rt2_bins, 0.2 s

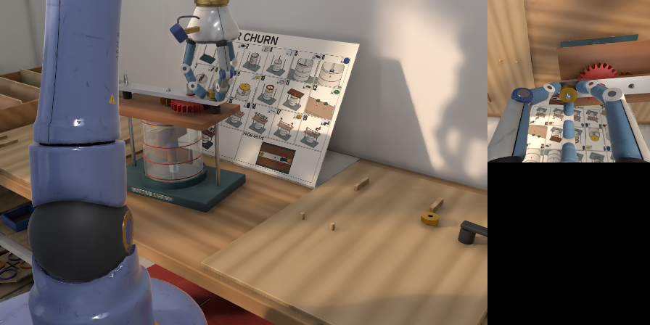R 469 170 212, 0 0 -100, 43 90 0, 29, tips 0 -23 147, 20 11 147, -20 11 146. Base. Camera -228 -477 475, 71 59 -39, 64 -77 -1

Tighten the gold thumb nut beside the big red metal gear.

0 128 128 128 128 128 128 192 128 125 128 129 129 128 126 129 128 128 128 128
